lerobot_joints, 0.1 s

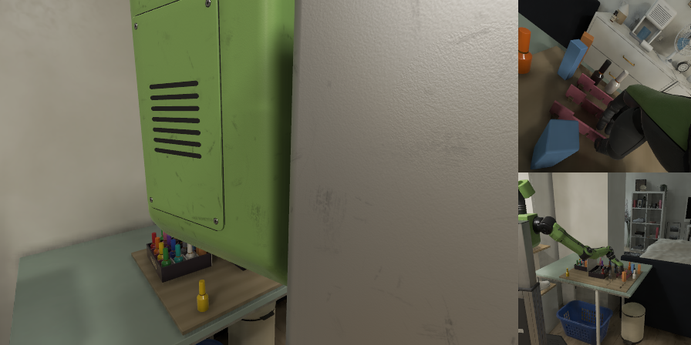R joints 23 41 54 -82 87, 428 -622 863, -3 1 -100, -26 -96 0, 12, tips 16 33 124, 23 60 125, 6 61 124, -10 40 65. Torso joints 793. Base. Camera -127 218 1310, 59 -78 -22, -80 -60 0
{"j1.pos": 22.7, "j2.pos": 40.9, "j3.pos": 53.6, "j4.pos": -82.0, "j5.pos": 86.5, "grip.pos": 13, "thumb_x.pos": 15.6, "thumb_y.pos": 33.4, "thumb_z.pos": 123.6, "index_x.pos": 23.2, "index_y.pos": 60.1, "index_z.pos": 125.2, "middle_x.pos": 6.2, "middle_y.pos": 61.2, "middle_z.pos": 124.5, "ring_x.pos": -9.9, "ring_y.pos": 40.2, "ring_z.pos": 64.9, "t1.pos": 792.9, "forward.pos": 0.0, "left.pos": 0.0, "turn_left.pos": 0.0}

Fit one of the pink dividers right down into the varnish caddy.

{"j1.pos": 22.7, "j2.pos": 40.7, "j3.pos": 52.8, "j4.pos": -81.0, "j5.pos": 86.6, "grip.pos": 8, "thumb_x.pos": 14.6, "thumb_y.pos": 35.4, "thumb_z.pos": 124.6, "index_x.pos": 23.2, "index_y.pos": 56.1, "index_z.pos": 125.2, "middle_x.pos": 6.2, "middle_y.pos": 58.2, "middle_z.pos": 125.5, "ring_x.pos": -9.9, "ring_y.pos": 40.0, "ring_z.pos": 66.7, "t1.pos": 792.9, "forward.pos": 0.0, "left.pos": 0.0, "turn_left.pos": 0.0}
